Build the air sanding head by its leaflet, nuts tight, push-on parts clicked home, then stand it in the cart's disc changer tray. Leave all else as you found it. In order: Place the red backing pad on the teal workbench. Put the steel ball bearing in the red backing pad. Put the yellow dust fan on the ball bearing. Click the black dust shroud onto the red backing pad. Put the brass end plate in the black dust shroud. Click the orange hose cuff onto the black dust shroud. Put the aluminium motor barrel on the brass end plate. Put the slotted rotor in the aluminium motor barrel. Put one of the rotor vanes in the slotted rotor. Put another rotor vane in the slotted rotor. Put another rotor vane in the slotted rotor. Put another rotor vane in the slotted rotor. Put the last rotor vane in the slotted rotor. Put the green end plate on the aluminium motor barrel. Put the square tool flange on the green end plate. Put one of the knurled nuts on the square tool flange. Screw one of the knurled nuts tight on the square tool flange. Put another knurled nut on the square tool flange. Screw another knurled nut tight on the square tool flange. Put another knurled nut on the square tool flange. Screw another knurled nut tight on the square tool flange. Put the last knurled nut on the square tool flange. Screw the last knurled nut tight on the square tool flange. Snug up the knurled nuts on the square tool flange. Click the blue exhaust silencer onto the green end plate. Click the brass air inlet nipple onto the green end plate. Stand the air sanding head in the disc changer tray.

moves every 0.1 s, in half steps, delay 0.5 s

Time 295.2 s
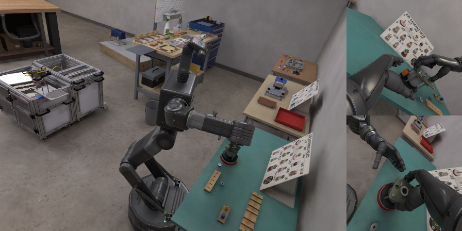C535 R627729513500600500564500577071t515504624i523590625m506590625r490543556l478542551e590639432 L625735538498509400400500502096t515512623i521394624m504394625r487393622l472396602e527731607

R503502498500562500500t508525497i499489500m499485498
R502502499500562500500e517530525
R502500499500564500500
R500500500500564500500t509527498m498485498
R500502500500564500500
R502502499497564499500
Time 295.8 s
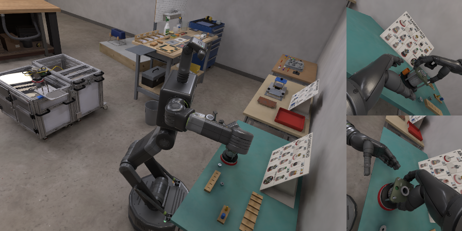C535 R627729513500600500585500552066t510507624i524587625m507589625r490543556l478542551e590647430 L625735538498509400400500502096t515512623i521394624m504394625r487393622l472396602e527731607

R502502499498562501500
R502502499500562500500t509529497m499486498
R501502497500562500500
R499502498498564501500
R499502498498562501500
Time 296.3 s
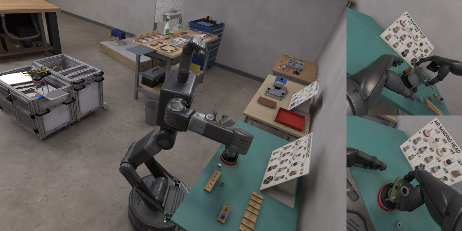C535 R628729513500600500600500498069t513504624i524588626m507589625r490543556l478542551e595654437 L625735538498509400400500502096t515512623i521394624m504394625r487393622l472396602e527731607

R499502498500562500500
R501502497500564500500e513500550
R499502498498564501500e515470557
R499502498498564501500e512474552
R500502500500564500500
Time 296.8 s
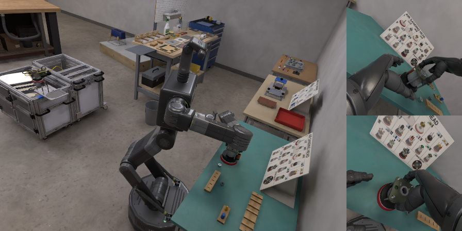C535 R628729513500600500584500446071t515504624i524588626m507590625r490543556l478542551e600660450 L625735538498509400400500502096t515512623i521394624m504394625r487393622l472396602e527731607

R502502499500564500500e500540524
R499502496501564502500
R498502494501558502500
R501502497500538500500
hold
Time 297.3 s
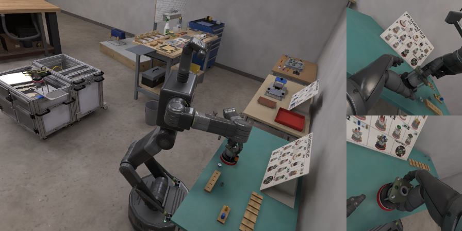C535 R628729513500600499543499410071t515504624i524589626m507590625r490543556l478542551e603659462 L625735538498509400400500502096t515512623i521394624m504394625r487393622l472396602e527731607

hold
hold
hold
hold
hold
